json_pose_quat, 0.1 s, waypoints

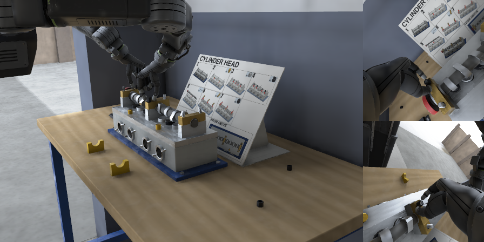R 449 -47 174, 0 0 -100, -55 84 1, 11, tips 12 23 104, 13 57 105, 5 37 62, -8 34 55, -18 33 50. L 504 155 173, -1 0 -100, -99 13 1, 11, tips 13 -23 104, 13 -56 106, 6 -37 62, -8 -34 56, -18 -33 50. Base. Camera -41 -1058 442, 49 82 -30, 85 -52 -3
{"right": {"position": [0.449, -0.047, 0.174], "rotation": [0.001, 0.287, -0.958, -0.002], "gripper": 0.011, "thumb": [0.012, 0.023, 0.104], "index": [0.013, 0.057, 0.105], "middle": [0.005, 0.037, 0.062], "ring": [-0.008, 0.034, 0.055], "little": [-0.018, 0.033, 0.050]}, "left": {"position": [0.504, 0.155, 0.173], "rotation": [0.004, 0.659, -0.752, 0.000], "gripper": 0.011, "thumb": [0.013, -0.023, 0.104], "index": [0.013, -0.056, 0.106], "middle": [0.006, -0.037, 0.062], "ring": [-0.008, -0.034, 0.056], "little": [-0.018, -0.033, 0.050]}, "base": [0.000, 0.000, 0.000]}

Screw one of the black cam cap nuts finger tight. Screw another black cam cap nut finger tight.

{"right": {"position": [0.450, -0.047, 0.174], "rotation": [0.000, 0.416, -0.909, 0.000], "gripper": 0.012, "thumb": [0.012, 0.022, 0.104], "index": [0.012, 0.055, 0.105], "little": [-0.017, 0.032, 0.050]}, "left": {"position": [0.504, 0.154, 0.173], "rotation": [-0.001, 0.771, -0.637, 0.000], "gripper": 0.003, "thumb": [0.013, -0.028, 0.104], "index": [0.013, -0.049, 0.106], "middle": [0.005, -0.037, 0.062], "ring": [-0.008, -0.034, 0.054]}}
